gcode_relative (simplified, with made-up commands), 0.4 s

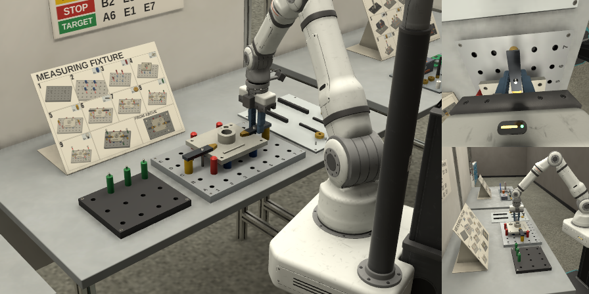R 488 -292 76, 0 1 -100, -97 25 0, 24. Camera -390 1185 949, 49 -72 -48, -83 -56 0

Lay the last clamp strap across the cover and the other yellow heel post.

G91 G1 X0.0 Y0.0 Z0.0 A0.0 B0.0 C0.0 S38.8
